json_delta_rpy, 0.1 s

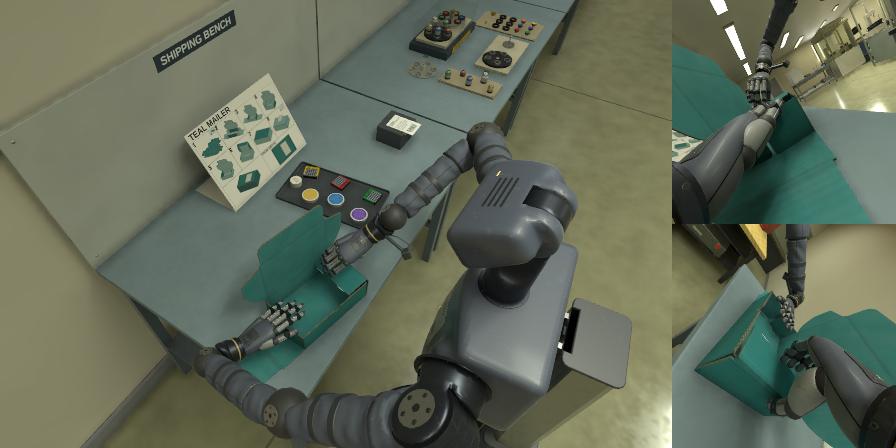R 441 -180 82, 44 8 -89, 29 93 23, 58, tips 14 10 124, 21 83 125, 4 83 125, -13 83 122, -28 85 109. L 486 55 2, -34 -51 -79, 26 76 -60, 29, tips 55 -105 74, 27 -144 97, 4 -153 102, -18 -145 98, -41 -125 82. Base. Camera 107 454 1152, 30 -56 -77, -88 -47 -1

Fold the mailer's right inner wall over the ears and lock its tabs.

{"right": {"position": {"x": 0.2, "y": 0.0, "z": -0.3}, "grip": 0.58}, "left": {"grip": 0.33, "little": {"little_x": -0.5, "little_y": 1.0, "little_z": 1.1}}}
